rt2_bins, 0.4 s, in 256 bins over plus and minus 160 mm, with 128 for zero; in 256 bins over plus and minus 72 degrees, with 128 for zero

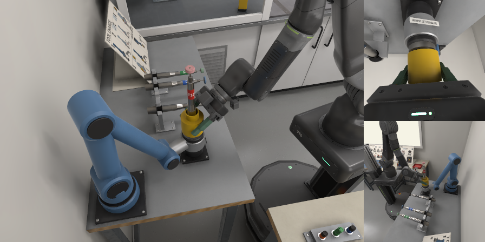R 552 -185 168, 82 7 -57, -8 100 0, 73. Camera 728 299 758, -20 -64 -75, -93 36 -6

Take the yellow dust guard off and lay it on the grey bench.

0 127 128 209 128 128 128 108
